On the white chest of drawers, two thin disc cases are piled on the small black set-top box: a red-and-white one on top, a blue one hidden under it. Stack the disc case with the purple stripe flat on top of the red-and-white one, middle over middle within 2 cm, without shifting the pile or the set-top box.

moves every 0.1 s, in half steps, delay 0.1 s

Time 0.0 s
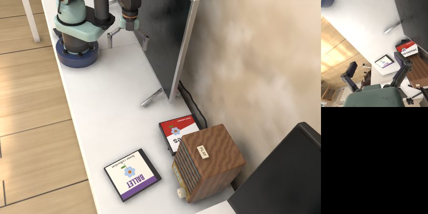C552 R491648416497599483599505509092e447568465

hold
R501502494501504498500
R503502486502508496500
R506506471506516492500
R509510455509526487496
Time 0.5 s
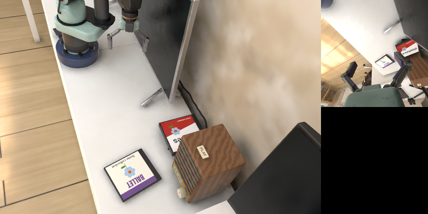C552 R491648415498599484600503506092e448568464

R509514442512534481500
R511518434513538479497
R511520434513538479500
R511524434513540479500
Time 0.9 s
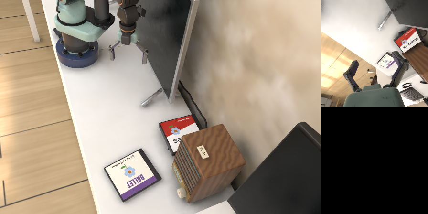C552 R493650405506599491599493486085e451569458

R511526434514540478500
R511528434514540478496
R512528437514540478500
R511530438514540480500
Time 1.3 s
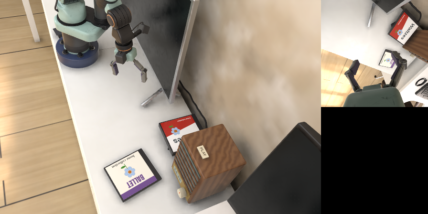C552 R495655393517598496591483461081e454573447

R512534441514540480500
R510536440513540479496
R512538441514540478500
R509538442514540478500
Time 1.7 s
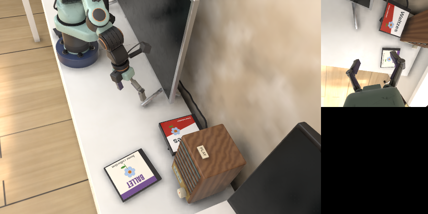C552 R497661382529596499576477439077e454579435

R510540445514540478500
R509540446513540479496
R509542446513540479500
R508542448513540479500
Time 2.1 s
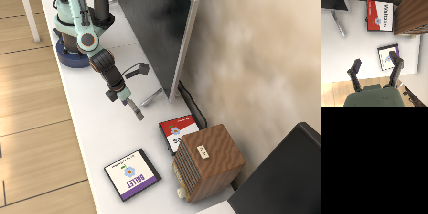C552 R499668372541591499555474420073e452587425

R507542450513540479500
R508542453514540478496
R509544455514540478500
R508546457514540478500
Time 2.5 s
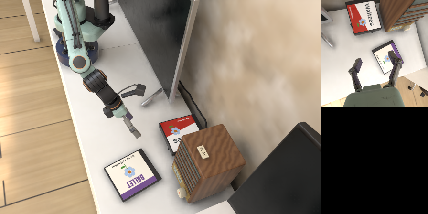C552 R500676363552586495530476408069e449595416

R507546459513540479500
R505546460514540480500
R506544461514540480500
R506546462514540480503
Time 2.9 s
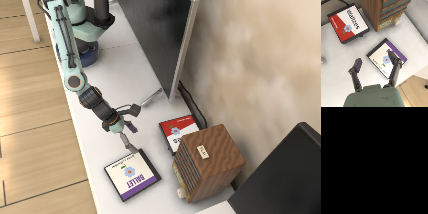C552 R502684356560579488504482402069e446603410

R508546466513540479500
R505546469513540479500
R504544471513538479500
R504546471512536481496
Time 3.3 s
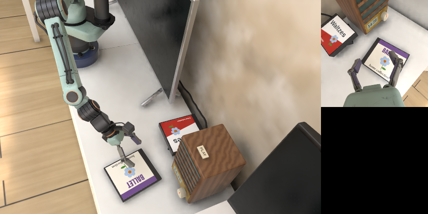C552 R503692350565573479478492403072e444612405

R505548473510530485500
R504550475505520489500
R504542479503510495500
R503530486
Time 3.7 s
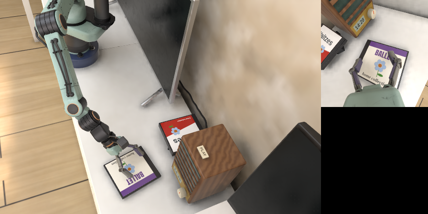C552 R504701345567568472462500408068e443621402

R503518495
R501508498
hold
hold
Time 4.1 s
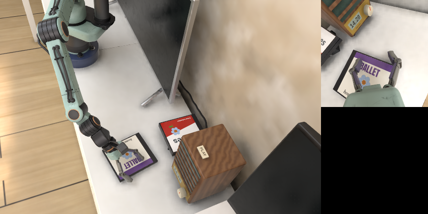C552 R504704344567568471461500408068e443626401

R499500502500502500500
R497500510500506500500
R495498524500512500500
R490496542502522501500
R485496557502532501500
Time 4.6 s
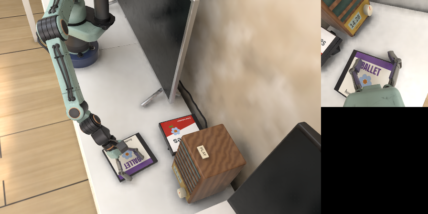C552 R504704345567568469458500409068e443624402

R484498562502538501500
R485500557501538503500
R490500542501528503500
R494502526499518502500
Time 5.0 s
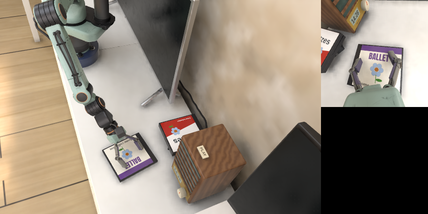C552 R501703355558569457440501420068e443614405

R496502512
R498502504500504500500
R500500500
hold
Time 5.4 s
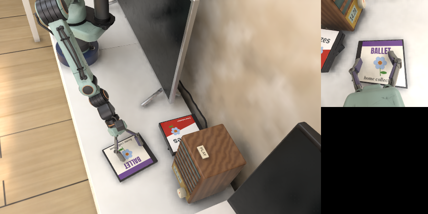C552 R500704359554569452433500425068e444612406

hold
R500502500
R500508500
R500512500
R500512500
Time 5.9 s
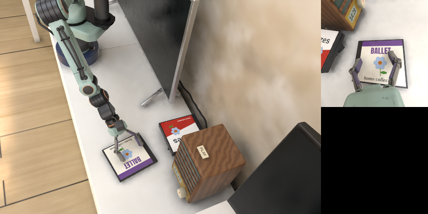C552 R500704359554569452433500426068e444612406

R500512500
R500512500
R500514500
R500512500
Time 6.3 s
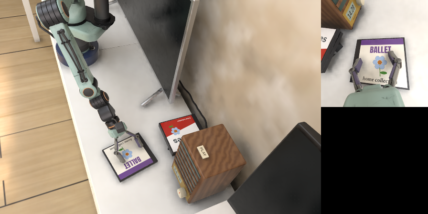C552 R500706359554569452433500426068e445614405

R500500500
hold
hold
hold
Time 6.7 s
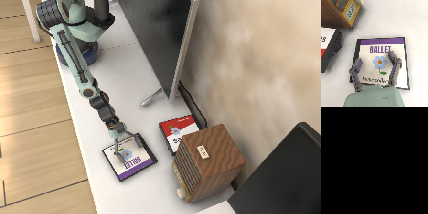C552 R500706359554569452433500426068e445614405

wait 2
R499502502
R497506501
R491506500500504500500
R483506498500510500500
R464506495502522501500
R452506493502530501500
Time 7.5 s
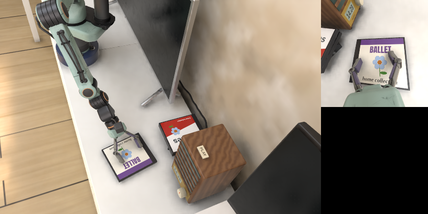C552 R499706359553569450432500427069e444614405

R441506493502536501500
R437506493502540501500
R435506492502542501500
R433506491502542501500
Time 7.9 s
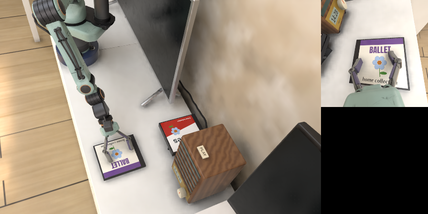C552 R490706357543569441419500442068e442612405

R436506490500540500500
R437506491500538500500
R450506493501530503500
R464506495501522503500
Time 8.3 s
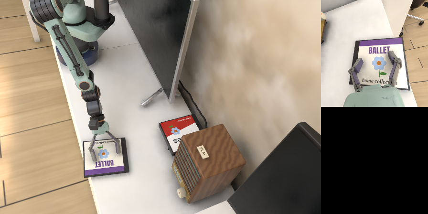C552 R479706356528568432407501463068e441611406

R479506498
R489506499502506501500
hold
R497506501502502501500
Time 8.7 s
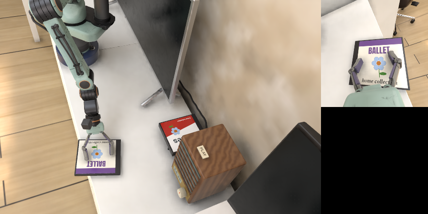C552 R475706355521568430404501472068e441611406

hold
hold
R497500501
R495492502504500496495
R490484502507500486500
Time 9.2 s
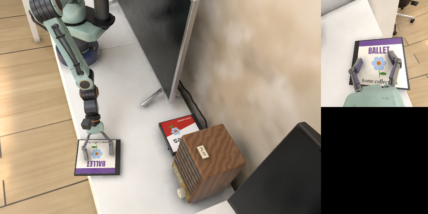C552 R475706355521569431404501472068e441611406

R487474500512498477493
R481474502514496467504
R476474503517492462497
R470480505519492458500
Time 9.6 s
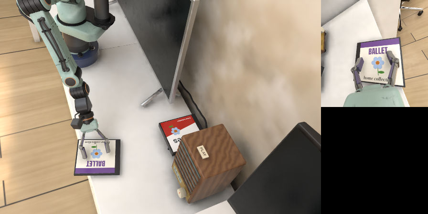C552 R472702356532570436406517471062e434607407

R468482506519492458493
R463484506520492456500
R461486507518492455497
R459490506517492457500
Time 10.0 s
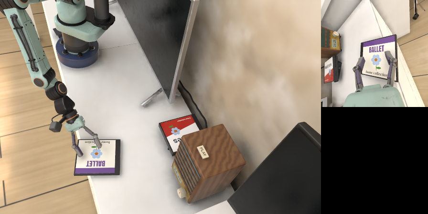C552 R466699357553566446415544471053e419608409

R459492506519494458497
R459496506519494458500
R458498508520494456496
R460504509520492456500
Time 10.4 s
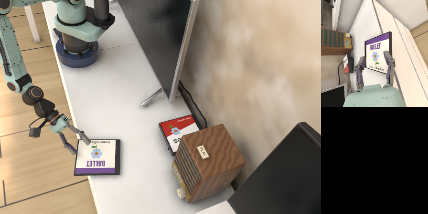C552 R459698358571555455431568474046e406614412

R461506507519492458497
R463510506519492458500
R464512504519494458500
R469514504520494456500
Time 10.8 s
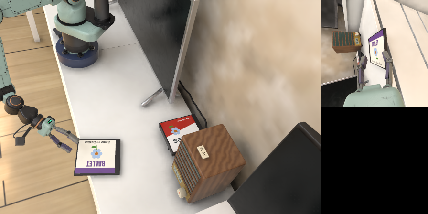C552 R452699359585539465452586481042e396627414

R471518503520494456500
R476522503519494458500
R480526503519494458503
R486530502518494460503
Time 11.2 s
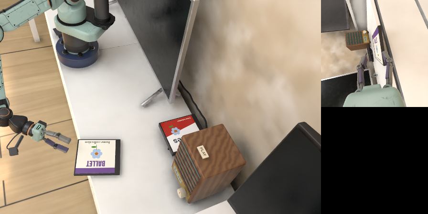C552 R447702360594519472477597490042e390646418

R491538500516494463503
R496538500511496474495
R499536502508498484500
R500522500
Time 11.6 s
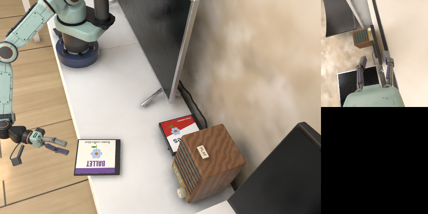C552 R445708360597502476498600499045e394670423

R500512500502500496505
hold
hold
hold
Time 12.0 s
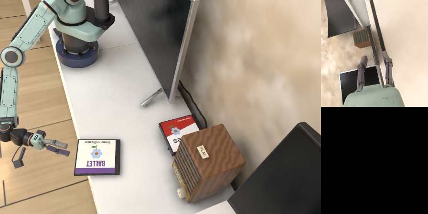C552 R445711360597500476500600500040e397675424

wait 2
R505498498
R511498496500500500503
R521500495
R527500496500500500495
R532500494
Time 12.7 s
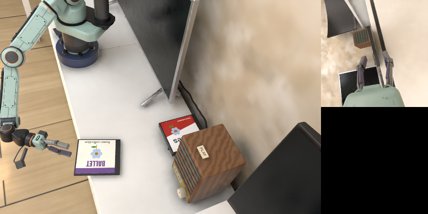C552 R448711359597500476500600500043e397675423

R530498493
R526500493
R520500497
R511500496
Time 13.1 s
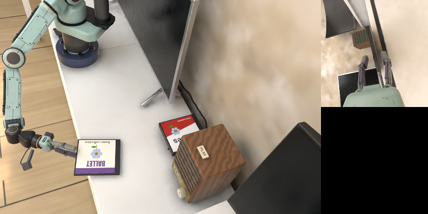C552 R453710358597500476500600500036e399674421

hold
hold
R500500500500500500464
hold
hold
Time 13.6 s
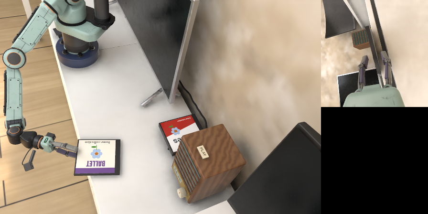C552 R454710358597500476500600500036e399674421

hold
hold
hold
hold
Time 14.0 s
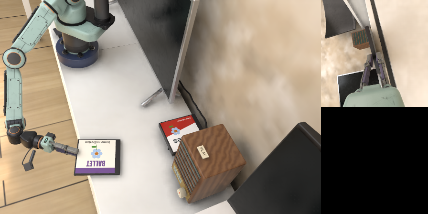C552 R454710358597500476500600500009e399674421

R504494502
R507488504
R512476506
R514470507
